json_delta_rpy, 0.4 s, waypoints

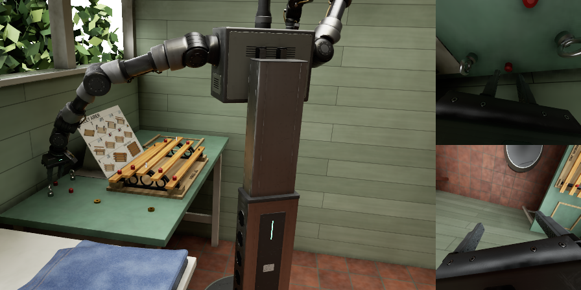R 429 -317 563, 0 0 -100, 0 100 0, 110. L 300 826 29, 28 22 -93, -63 78 0, 36. Base. Camera -1274 554 642, 92 -27 -30, -27 -96 3

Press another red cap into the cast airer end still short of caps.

{"right": {"position": {"x": -0.3, "y": -0.1, "z": 0.1}}, "left": {"position": {"x": 0.6, "y": -1.3, "z": -17.3}}}
